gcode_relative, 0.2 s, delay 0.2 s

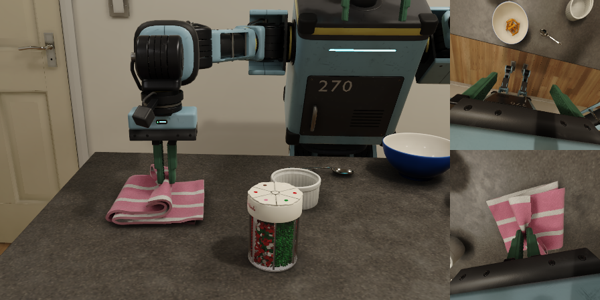R 657 -437 968, 0 1 -100, 6 -100 -1, 9. L 364 -31 1224, 0 0 -100, 0 -100 0, 110. Camera 1388 -294 1291, -94 -5 -35, -5 100 0

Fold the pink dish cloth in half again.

T1 G91 G1 X0.3 Y1.4 Z-4.2 A0.0 B0.0 C0.0 S7.8
